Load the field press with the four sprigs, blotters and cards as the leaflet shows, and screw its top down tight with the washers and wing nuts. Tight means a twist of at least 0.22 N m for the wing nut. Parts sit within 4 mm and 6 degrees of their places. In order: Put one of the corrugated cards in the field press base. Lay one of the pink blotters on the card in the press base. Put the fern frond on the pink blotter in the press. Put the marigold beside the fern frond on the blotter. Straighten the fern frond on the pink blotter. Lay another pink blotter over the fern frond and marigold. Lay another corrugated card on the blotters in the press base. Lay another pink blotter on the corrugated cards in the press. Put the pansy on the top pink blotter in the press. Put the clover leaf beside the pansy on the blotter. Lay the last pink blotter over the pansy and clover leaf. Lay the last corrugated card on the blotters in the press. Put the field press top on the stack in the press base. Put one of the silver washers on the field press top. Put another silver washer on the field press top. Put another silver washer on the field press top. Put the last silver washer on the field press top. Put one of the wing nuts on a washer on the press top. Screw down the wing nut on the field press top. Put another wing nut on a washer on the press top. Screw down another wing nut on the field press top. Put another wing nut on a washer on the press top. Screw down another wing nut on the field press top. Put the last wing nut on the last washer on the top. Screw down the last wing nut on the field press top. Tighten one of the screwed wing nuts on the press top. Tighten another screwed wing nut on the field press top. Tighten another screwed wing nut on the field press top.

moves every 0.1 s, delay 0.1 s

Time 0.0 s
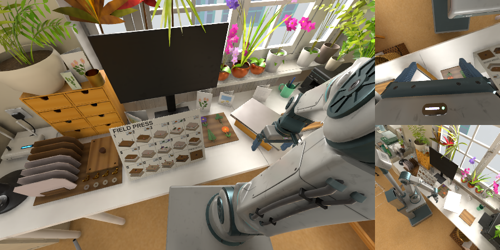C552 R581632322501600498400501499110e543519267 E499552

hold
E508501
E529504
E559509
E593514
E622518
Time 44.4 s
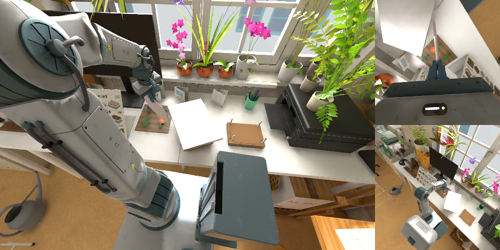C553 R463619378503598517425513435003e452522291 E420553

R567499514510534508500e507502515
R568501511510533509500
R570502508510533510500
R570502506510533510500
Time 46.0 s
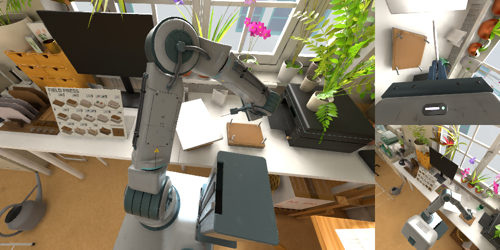C553 R569631373504578563472440575003e494538329 E420553

R535536477516516514500e554532507
R521542482518510509500e551536505
R508545487518505503500
R503543490517502500500
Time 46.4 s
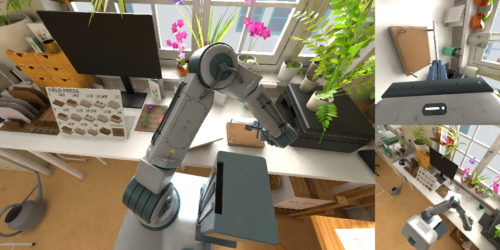C553 R584646363505563578505422563003e517551332 E420553

R500536494514501499500
R499527496510500499500
R499515498505500499500
hold
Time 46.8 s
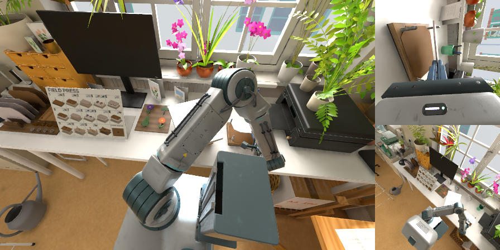C553 R585661360507546589505411546003e532565332 E420553

hold
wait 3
R499500500
hold
R499500500
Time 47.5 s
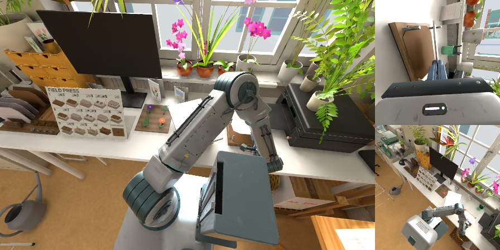C553 R585662360507545589505411544003e533567332 E420553

hold
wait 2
R500508503
R501516506501499500500
R502518508
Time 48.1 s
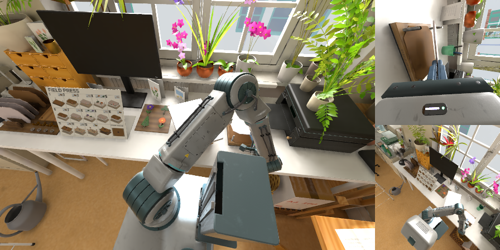C553 R585664361507545589505411544003e534568332 E420553

R502514509
R501510508
R501507508
R501503505
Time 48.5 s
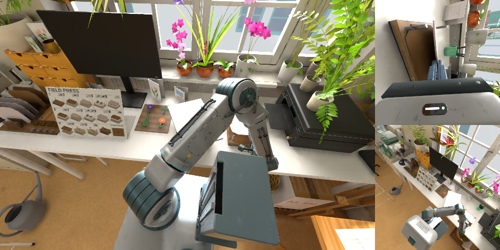C553 R586670364507544590505410544003e536573334 E420553

hold
hold
hold
R500500500500500500538
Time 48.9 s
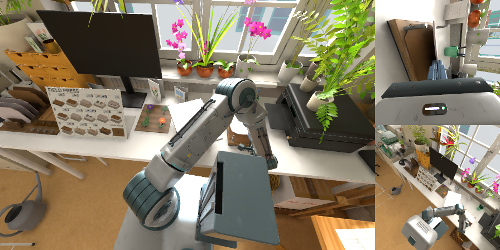C553 R586670365507544589505410544003e535574335 E420553

hold
hold
hold
R500500500500500500535
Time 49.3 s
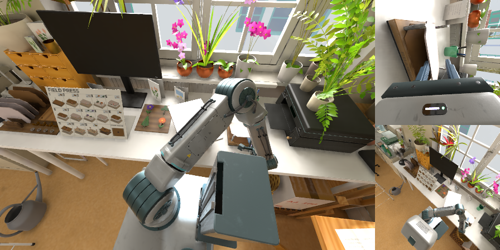C553 R586670365507544589505410544041e535574335 E420553

hold
hold
hold
R500499500500500500534
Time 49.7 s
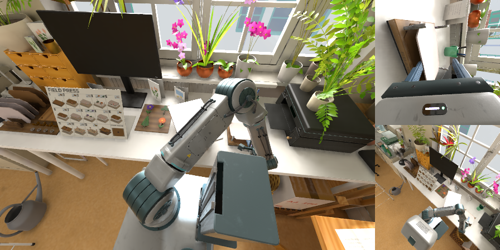C553 R586670365507544589505410544076e535574335 E420553

hold
hold
hold
R500501499
R499502494
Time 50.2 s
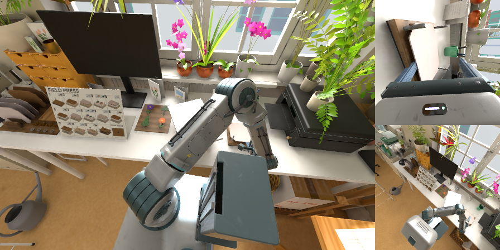C553 R586670365507544589505410544110e535574335 E420553

R499501488
R498495485497500500500
R499487486492500501500
R498475491483500502500
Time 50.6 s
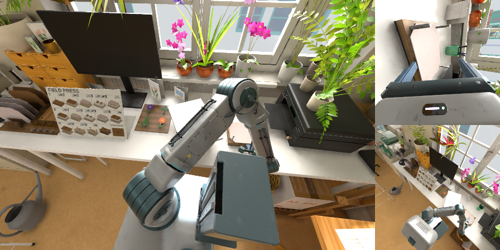C553 R585669361507547588505412547110e536573334 E420553

R499464495475500502500
R499457498472499502500
R500458497472500503500e452466507
R502466496478500502500e463479507
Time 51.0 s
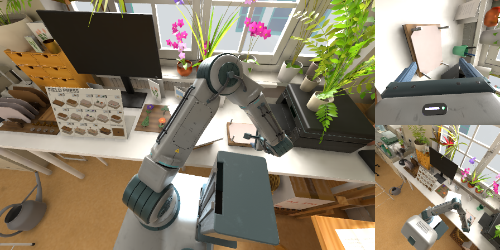C553 R585654359504574568507432573110e521557335 E420553

R501476498485500501500
R501488499492500500500
hold
R500499500
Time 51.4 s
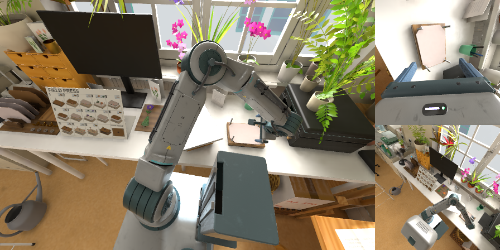C553 R585646358503585552508447585110e510551337 E420553

hold
hold
hold
R487501503498497499466
R473501506497493496500
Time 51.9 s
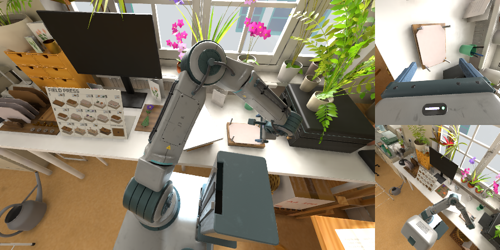C553 R585646358503585552508448585110e508550337 E420553

R454502510495487493500
R442504512493484492500
R434506515491482492500e448482499
R433507515491481492500e447485497
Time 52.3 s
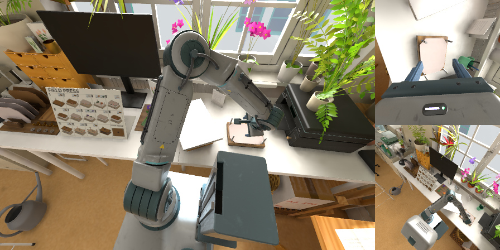C553 R569647361503588547490453588076e496545337 E420553

R433505515491481492500
R433503515492482493500
R433501515492482494500
R433501515492482494500
